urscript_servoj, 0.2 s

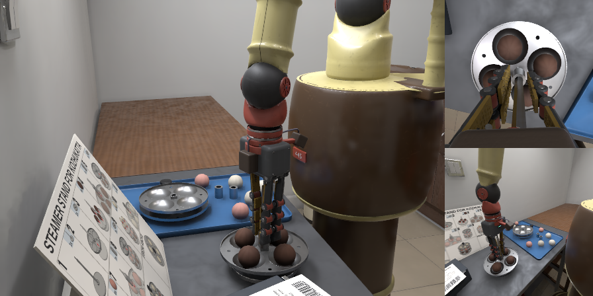R joints -31 25 43 95 0 17 21, 441 253 81, 0 0 -100, 17 -98 0, 27. Torso joints 362. Camera 799 912 490, -37 -88 -31, -92 39 -2
servoj([-0.5497, 0.4282, 0.7493, 1.6651, 0.0036, 0.2928, 0.3714])
rq_move(204)
set_torso([0.362])

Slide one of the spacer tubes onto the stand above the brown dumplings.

servoj([-0.5493, 0.4276, 0.7498, 1.6662, 0.0066, 0.2922, 0.3686])
rq_move(197)
